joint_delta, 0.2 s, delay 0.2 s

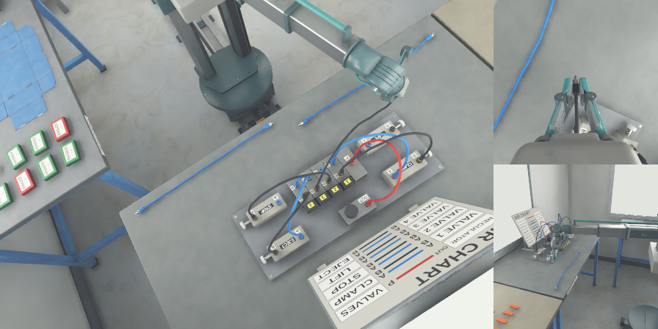R joints -13 90 179 179 26 -87 71, 837 281 69, -5 44 -90, 86 47 19, 12. Torso joints 630. Base. Camera 1158 -243 1066, -36 1 -93, 51 84 -19

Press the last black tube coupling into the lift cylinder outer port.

R495506499499463507476495 B500500500
